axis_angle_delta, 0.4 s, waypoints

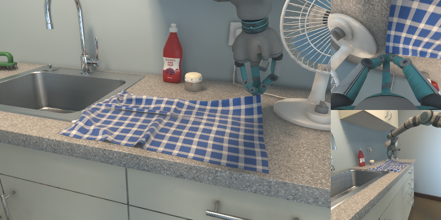R 740 -369 989, 38 -18 -91, 37 93 -3, 0, tips 0 -7 181, 8 7 182, -7 5 180. Camera 11 -316 1202, 88 26 -39, 29 -96 1

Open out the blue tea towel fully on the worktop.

position: 2.7 -1.3 -4.4; rotation: -0.57 -0.75 0.33 2.8; gripper: 0.7; thumb: 0.0 1.7 -1.0; index: -2.1 -1.4 -1.5; middle: 1.8 -1.2 -1.3
